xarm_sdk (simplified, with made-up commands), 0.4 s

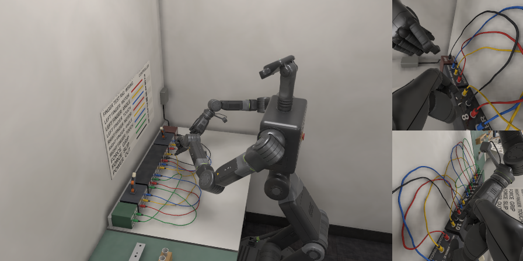R 512 -235 132, 62 -1 -78, -11 99 -10, 28, tips 16 17 107, 16 77 108, 6 43 74, -10 40 66, -21 39 59. L 560 -100 97, 65 10 -76, -12 99 2, 5, tips 15 -31 124, 16 -57 124, 6 -44 73, -10 -40 65, -21 -39 59. Base. Camera -141 1465 1296, 30 -80 -53, -94 -34 -1
right.set_servo_cartesian([512.0, -234.5, 132.5, -172.6, 37.8, -169.0])
right.set_gripper_position(246)
right.move_thumb(15.7, 17.3, 106.7)
right.move_index(16.4, 77.0, 107.8)
right.move_middle(6.4, 43.2, 74.0)
right.move_ring(-9.9, 40.4, 66.0)
right.move_little(-21.4, 39.2, 59.3)
left.set_servo_cartesian([560.3, -100.4, 97.0, 178.4, 40.7, -174.1])
left.set_gripper_position(41)
left.move_thumb(15.2, -30.5, 123.9)
left.move_index(16.1, -56.7, 124.5)
left.move_middle(6.1, -43.6, 73.2)
left.move_ring(-9.8, -40.0, 65.5)
left.move_little(-21.4, -39.4, 59.1)
base.move(0.0, 0.0, 0.0)

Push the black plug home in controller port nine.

right.set_servo_cartesian([511.9, -234.4, 132.5, -172.6, 37.8, -169.0])
right.set_gripper_position(244)
right.move_thumb(15.6, 17.1, 106.7)
right.move_index(16.5, 77.0, 107.8)
right.move_middle(6.4, 43.2, 74.1)
right.move_ring(-9.9, 40.4, 66.2)
right.move_little(-20.8, 39.1, 58.9)
left.set_servo_cartesian([579.5, -114.5, 84.5, 177.1, 41.7, -175.0])
left.set_gripper_position(44)
left.move_thumb(14.4, -32.5, 124.8)
left.move_index(15.1, -61.0, 125.7)
left.move_middle(6.1, -43.6, 75.1)
left.move_ring(-9.8, -40.5, 66.6)
left.move_little(-21.3, -39.1, 58.8)
base.move(0.2, 0.0, 0.0)
